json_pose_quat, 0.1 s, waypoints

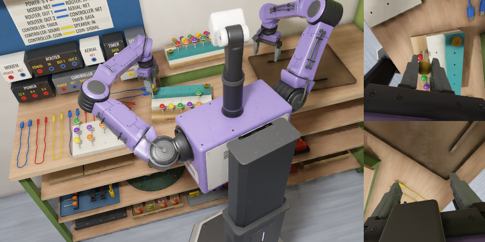R 441 -439 171, 0 0 -100, -90 -44 0, 94. L 519 110 184, 0 0 -100, 68 -73 0, 24. Base. Camera -591 426 1159, 64 -25 -73, -46 -89 -9
{"right": {"position": [0.441, -0.439, 0.171], "rotation": [0.001, -0.847, 0.531, 0.001], "gripper": 0.094}, "left": {"position": [0.519, 0.110, 0.184], "rotation": [0.000, 0.931, 0.366, -0.002], "gripper": 0.024}, "base": [0.000, 0.000, 0.000]}

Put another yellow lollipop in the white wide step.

{"right": {"rotation": [0.002, -0.849, 0.528, 0.001]}, "left": {"position": [0.482, -0.022, 0.187], "rotation": [-0.005, 0.931, 0.366, -0.003], "gripper": 0.019}}
